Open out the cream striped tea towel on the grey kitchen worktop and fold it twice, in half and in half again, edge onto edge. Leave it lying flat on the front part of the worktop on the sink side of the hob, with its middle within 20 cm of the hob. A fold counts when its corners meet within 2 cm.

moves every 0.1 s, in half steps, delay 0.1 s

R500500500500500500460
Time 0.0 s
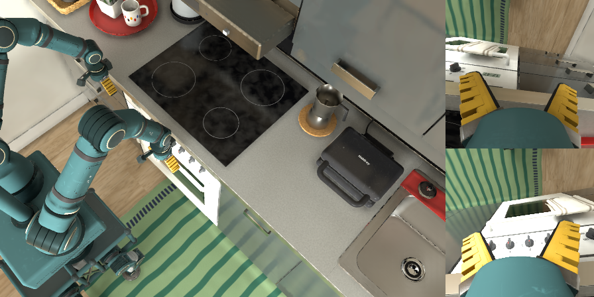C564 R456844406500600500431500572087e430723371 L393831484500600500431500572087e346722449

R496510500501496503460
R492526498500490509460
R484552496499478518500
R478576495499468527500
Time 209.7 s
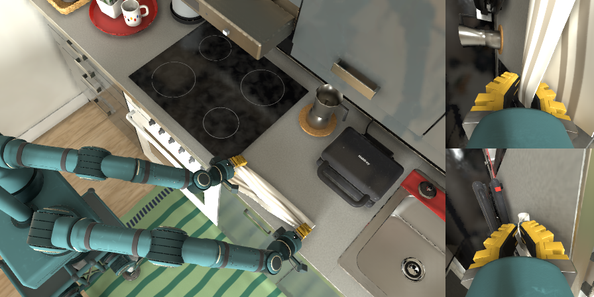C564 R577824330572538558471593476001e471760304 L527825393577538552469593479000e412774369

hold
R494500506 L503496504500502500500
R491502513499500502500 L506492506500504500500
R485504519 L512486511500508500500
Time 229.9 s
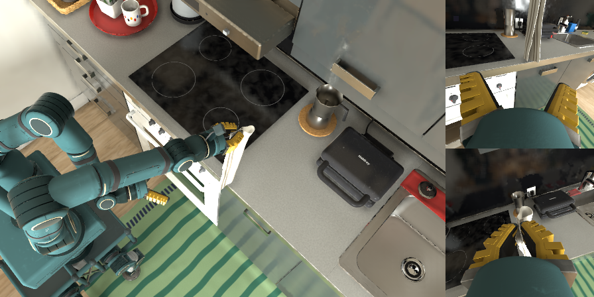C564 R516745379579535551553502416001e410698314 L460813370593517531530507405087e394728384

R465474515496500498500 L505508487494498494500
R463472514 L505508487492498494500
R471476512497502496500 L503506490494498494500
R483488507 L504502493497498496500
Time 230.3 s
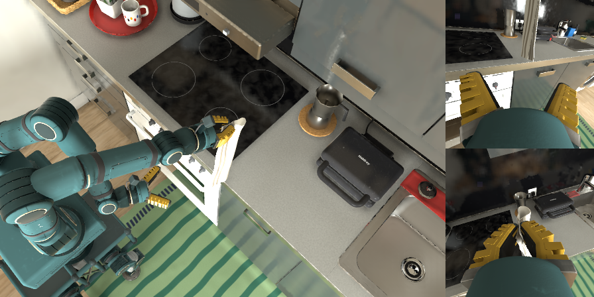C564 R509739382579535550553500415001e402695317 L461814367594515532532502405087e396731382

R495496502 L502502496
Le498498492
hold
hold
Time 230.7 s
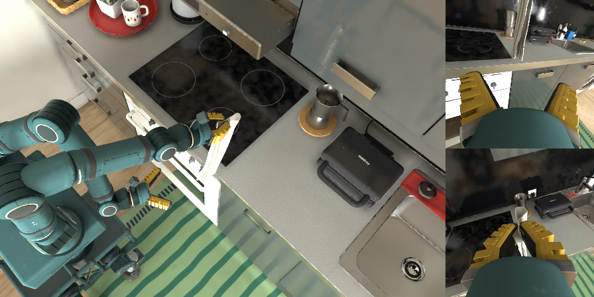C564 R507738382580534549552499415001e398695318 L462815366594514532533500405087e397732381

hold
hold
hold
hold
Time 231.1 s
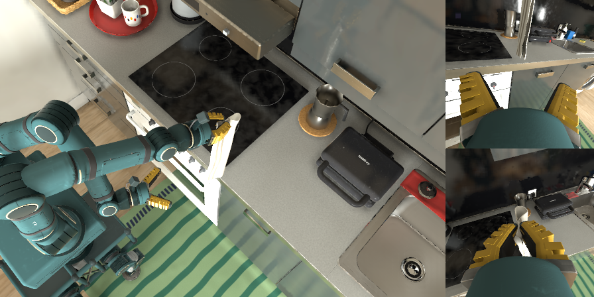C564 R507738383580534549553499415001e399695318 L462815366594514532533500405087e397732380

hold
hold
hold
hold
